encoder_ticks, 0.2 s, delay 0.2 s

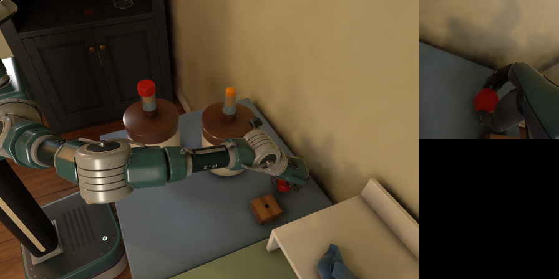R joints -51 121 32 63 114 -41 17, 638 -524 804, 6 11 -99, 93 -36 2, 36, tips 15 21 124, 24 72 125, 6 73 125, -10 43 56, -22 42 51. Torso joints 445. Camera 200 -848 1491, 35 59 -72, 87 -50 1
1472,3421,2409,2766,3347,1583,2236,36,15,21,124,24,72,125,6,73,125,-10,43,56,-22,42,51,445

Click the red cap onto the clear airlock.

1481,3426,2413,2759,3350,1566,2231,22,17,46,117,22,60,122,6,62,122,-10,43,56,-21,42,51,445
